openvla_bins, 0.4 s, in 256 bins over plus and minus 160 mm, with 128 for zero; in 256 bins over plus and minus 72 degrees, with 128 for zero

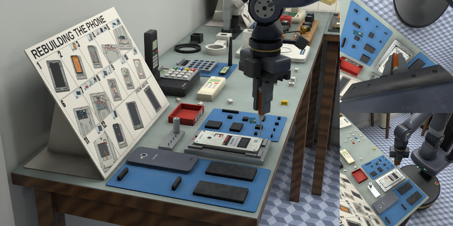R 202 -15 1136, 2 92 39, 56 32 -77, 13. Base. Camera 537, -2 -92 -39

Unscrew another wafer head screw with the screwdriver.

127 129 128 129 167 145 0 128 128 128
